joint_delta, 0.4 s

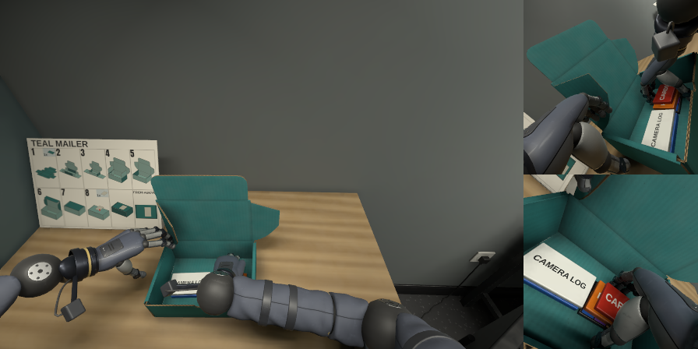R joints 40 2 -81 92 3 -90 80, 438 108 876, 2 0 -100, 100 2 2, 88, tips 15 -5 125, 21 98 125, 4 99 125, -12 98 122, -27 98 106. L joints -12 71 -13 114 110 -22 -54, 451 277 973, 30 -30 -90, -63 64 -43, 81, tips 15 1 124, 21 -95 125, 4 -95 125, -12 -95 122, -28 -96 106. Torso joints 800. Base. Camera 132 2 1522, 77 2 -64, 3 -100 0

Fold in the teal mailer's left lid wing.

R497500500485507514498498t502504500i500500500m501503501r500500500l500501500 L535509461500490516522502t500500500i500500500m501497500r500501500l500500500 T499 B500500500
